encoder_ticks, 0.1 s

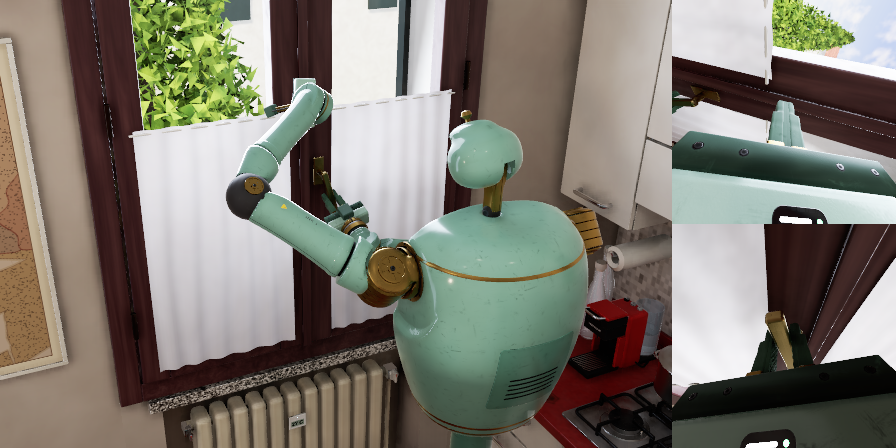R joints 57 -6 -73 70 -38 -74 99, 601 98 1554, 93 9 35, 1 96 -28, 18. L joints 133 50 -95 102 -128 67 119, 544 210 1850, 94 -21 -27, 25 -13 96, 0. Torso joints 756. Camera -1183 898 2423, 82 -38 -44, -42 -91 0
2691,1980,1213,2840,1616,1202,3171,18,3562,2616,967,3204,594,2811,3397,0,756

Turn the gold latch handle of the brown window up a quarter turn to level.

2714,2038,1191,2909,1666,1231,3045,0,3562,2617,967,3204,595,2811,3397,0,756
